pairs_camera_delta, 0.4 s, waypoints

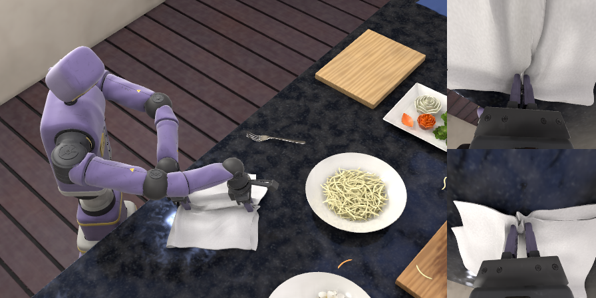R 79 170 1735, 30 64 71, -7 75 -65, 13. L -109 170 1750, 27 64 72, -8 76 -65, 3. Camera 1440, -6 -65 -75

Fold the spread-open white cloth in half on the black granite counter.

R: position x=-2 y=-16 z=-19 rotation rx=+0.4 ry=+0.4 rz=+0.1 grip=-5 | L: position x=-2 y=-20 z=-16 rotation rx=-0.3 ry=-0.4 rz=+0.2 grip=-3
